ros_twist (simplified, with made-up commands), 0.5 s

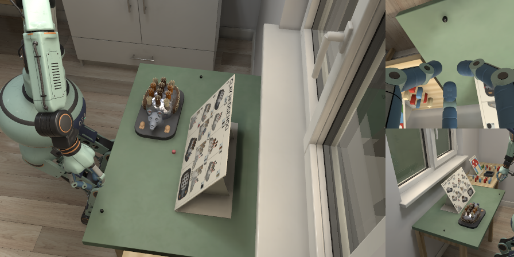R 231 -379 169, 29 -10 -95, 71 69 14, 23, tips 0 -20 147, 17 9 146, -17 10 146. Base. Camera 587 -961 1210, -6 62 -78, 99 13 2

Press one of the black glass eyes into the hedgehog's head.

twist: {linear: {x: -0.003, y: -0.018, z: 0.001}, angular: {x: 0.02, y: -0.05, z: -0.12}}
gripper: {position: 0.023}
thumb: {thumb_x: 0.000, thumb_y: 0.000, thumb_z: 0.000}
index: {index_x: 0.000, index_y: 0.000, index_z: 0.000}
middle: {middle_x: 0.000, middle_y: 0.000, middle_z: 0.000}
cmd_vel: {linear: {x: 0.000, y: 0.000}, angular: {z: 0.000}}
